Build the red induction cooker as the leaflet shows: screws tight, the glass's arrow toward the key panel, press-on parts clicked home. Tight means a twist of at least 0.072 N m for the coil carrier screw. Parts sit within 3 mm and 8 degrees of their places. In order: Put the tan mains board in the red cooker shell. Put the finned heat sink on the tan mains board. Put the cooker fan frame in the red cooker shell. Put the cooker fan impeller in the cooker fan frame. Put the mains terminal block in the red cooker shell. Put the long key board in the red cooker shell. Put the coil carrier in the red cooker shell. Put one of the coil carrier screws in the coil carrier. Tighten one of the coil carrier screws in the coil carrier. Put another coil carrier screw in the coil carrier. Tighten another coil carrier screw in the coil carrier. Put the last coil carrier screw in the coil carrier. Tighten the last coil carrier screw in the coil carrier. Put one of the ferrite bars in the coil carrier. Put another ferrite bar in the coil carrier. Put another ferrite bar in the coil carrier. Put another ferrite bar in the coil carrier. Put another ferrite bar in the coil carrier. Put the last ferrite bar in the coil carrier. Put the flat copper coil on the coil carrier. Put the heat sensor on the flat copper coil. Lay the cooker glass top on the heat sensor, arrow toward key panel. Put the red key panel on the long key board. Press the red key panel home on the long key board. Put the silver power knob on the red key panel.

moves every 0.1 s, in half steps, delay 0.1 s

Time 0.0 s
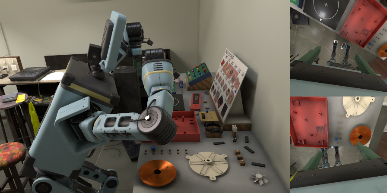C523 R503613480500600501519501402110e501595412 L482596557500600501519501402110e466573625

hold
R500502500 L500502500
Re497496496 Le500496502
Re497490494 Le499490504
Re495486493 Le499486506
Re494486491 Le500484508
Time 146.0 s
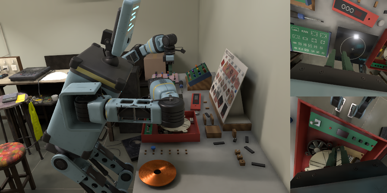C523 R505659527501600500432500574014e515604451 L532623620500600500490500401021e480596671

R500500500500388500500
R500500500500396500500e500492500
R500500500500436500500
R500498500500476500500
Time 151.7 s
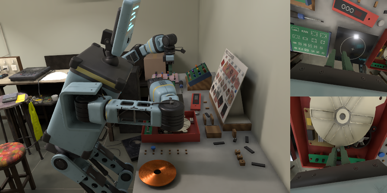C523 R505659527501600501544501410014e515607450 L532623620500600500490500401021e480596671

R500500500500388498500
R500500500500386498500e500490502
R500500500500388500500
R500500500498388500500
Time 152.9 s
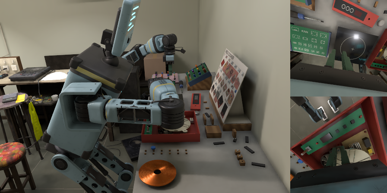C523 R505658527501600501519499598014e515605450 L532623620500600500490500401021e480596671

R500500500498388500500
R500500500498388500500
R500500500500388500500
R500500500500388500500e500494500
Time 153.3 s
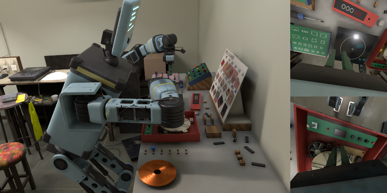C523 R505658527501600500440500580014e516604451 L532623620500600500490500401021e480596670

R500500500500388500500
R500500500500388500500
R500500500500396500500
R502500500500434500500
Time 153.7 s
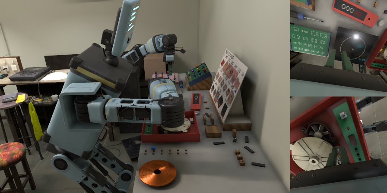C523 R505659527500600501401500511014e516604451 L532623620500600500490500401021e480596670

hold
R500500500
R498500500500500500486
hold
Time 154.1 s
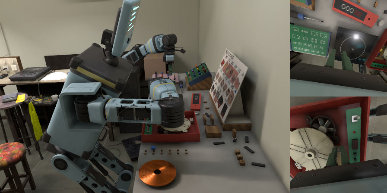C523 R505659527500600501400500501009e516604451 L532623620500600500490500401021e480596670

hold
hold
R500500500500508500500
R500500500500546500500e500494500
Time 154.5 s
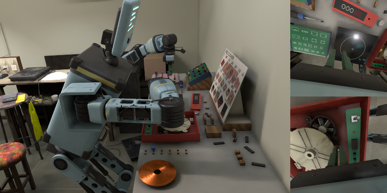C523 R505659527500600501400500503008e516604451 L532623620500600500490500401021e480596670

R500500500500588500500
R500500500500608500500
R500500500500612500500
R500500500502612500500e500500498
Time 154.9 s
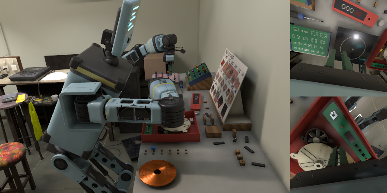C523 R505659527501600500427500569008e516604451 L532623620500600500490500401021e480596671

R500500500502612500500
R500500500500610500500
R500500500500612502500
R500500500500612502500e500498500
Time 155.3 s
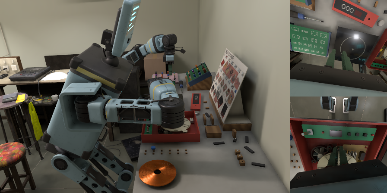C523 R505659527501600501502499600008e515605451 L532623620500600500490500401021e480596670

R500500500500612500500
R500500500500612500500
R500500500500612500500
R500500500502612500500
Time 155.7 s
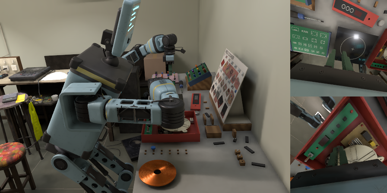C523 R505659527501600500575499566008e516605451 L532623620500600500490500401021e480596670

R500500500502612500500e499500496
R500500500500612500500
R500500500500612500500
R500500500500612500500
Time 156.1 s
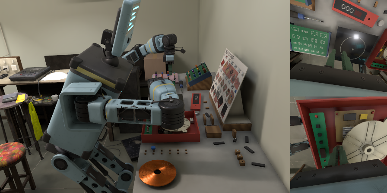C523 R505659527501600500599499490008e515606451 L532623620500600500490500401021e480596670

R500500500502612500500e500502498
R500500500502612500500
R500500500502614502500
R500502500500614502500e500502500
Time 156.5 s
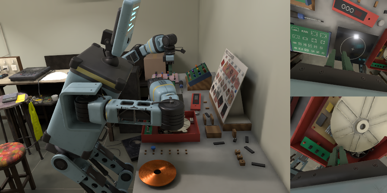C523 R505659527501600501559500419008e515607451 L532623620500600500490500401021e480596670

R500502500500612500500
R500502500500612500500
R500502500500612500500
R500502500500612500500
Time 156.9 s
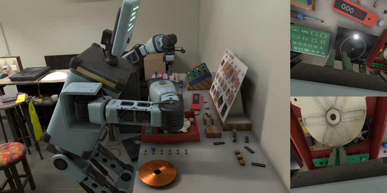C523 R505659527501600500480501402008e515608451 L532623620500600500490500401021e480596671

R500502500502612500500e500502498
R500502500502612500500
R500502500500604500500
R500502500500566500500
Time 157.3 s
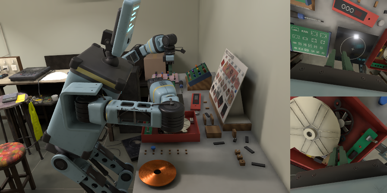C523 R505659527501600501416501446008e515609451 L532623620500600500490500401021e480596670

hold
hold
hold
R500502500500500500515
R500502500500500500506
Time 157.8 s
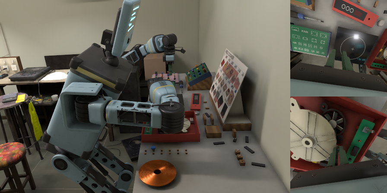C523 R505659527501600501410501456008e515609451 L532623620500600500490500401021e480596670

hold
hold
R500502500500474500500
R500502500500430500500
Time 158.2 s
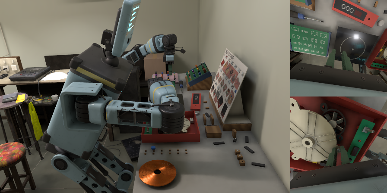C523 R505659527501600501411501455014e515609451 L532623620500600500490500401021e480596670

R500502500500398500500e500492498
R500502500500388500500
R502502500500388500500
R502502498500388500500
